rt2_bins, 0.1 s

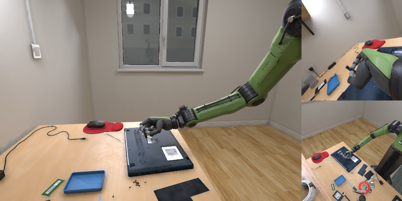R 501 -378 858, 73 58 -35, 64 -77 5, 0, tips 17 35 106, 19 56 107, 7 44 63, -10 42 56. Camera 543 244 1181, -11 -96 -27, -99 12 1

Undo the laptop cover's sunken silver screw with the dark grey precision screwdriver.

0 127 127 128 135 124 128 255 128 128 128 128 128 128 128 128 128 128 128 128
